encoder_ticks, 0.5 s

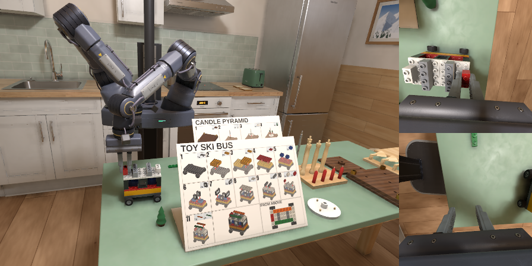R joints -3 51 26 128 -74 40 -6, 310 -61 892, 0 0 -100, 99 16 0, 41. L joints -20 76 14 59 -37 61 53, 551 -80 884, -1 0 -100, 9 -100 0, 14. Torso joints 596. Base. Camera 1311 12 1298, -92 20 -34, 18 98 6
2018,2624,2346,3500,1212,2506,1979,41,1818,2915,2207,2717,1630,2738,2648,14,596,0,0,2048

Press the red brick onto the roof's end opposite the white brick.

2017,2623,2346,3501,1211,2506,1981,41,1818,2909,2207,2721,1631,2740,2648,0,596,0,0,2048
